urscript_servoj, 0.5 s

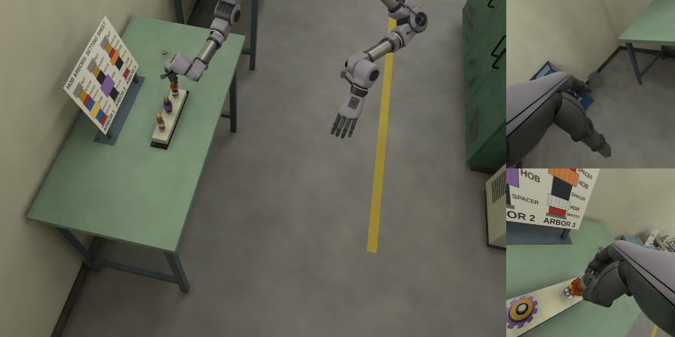R joints 23 -3 58 -33 -102 124, 463 -343 161, 0 0 -100, -54 -84 0, 24, tips 12 26 124, 22 67 125, 5 65 125, -12 42 56, -28 39 51. L joints -24 56 122 30 -53 33, 408 432 305, 0 0 -100, -100 0 0, 96, tips 15 12 123, 26 -105 124, 5 -106 125, -16 -106 122, -40 -102 103. Torso joints 738. Base. Camera 1473 571 1677, -45 -21 -87, -48 88 3
servoj([0.3965, -0.0552, 1.0077, -0.5834, -1.7761, 2.1575]) # right
rq_move(190) # right
set_thumb([0.012, 0.026, 0.124]) # right
set_index([0.022, 0.067, 0.125]) # right
set_middle([0.005, 0.065, 0.125]) # right
set_ring([-0.012, 0.042, 0.056]) # right
set_little([-0.028, 0.039, 0.051]) # right
servoj([-0.4107, 0.9695, 2.1238, 0.5276, -0.9337, 0.5698]) # left
rq_move(0) # left
set_thumb([0.015, 0.012, 0.123]) # left
set_index([0.026, -0.105, 0.124]) # left
set_middle([0.005, -0.106, 0.125]) # left
set_ring([-0.016, -0.106, 0.122]) # left
set_little([-0.040, -0.102, 0.103]) # left
set_torso([0.738])
set_base([0.000, 0.000, 0.0000])

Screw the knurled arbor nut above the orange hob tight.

servoj([0.3681, -0.0465, 1.1772, -0.5977, -1.8910, 2.0742]) # right
rq_move(139) # right
set_thumb([0.014, 0.016, 0.124]) # right
set_index([0.023, 0.076, 0.125]) # right
set_middle([0.005, 0.076, 0.125]) # right
set_ring([-0.012, 0.041, 0.061]) # right
set_little([-0.027, 0.038, 0.056]) # right
servoj([-0.4124, 0.9710, 2.1246, 0.5273, -0.9328, 0.5716]) # left
set_base([0.000, 0.000, 0.0001])
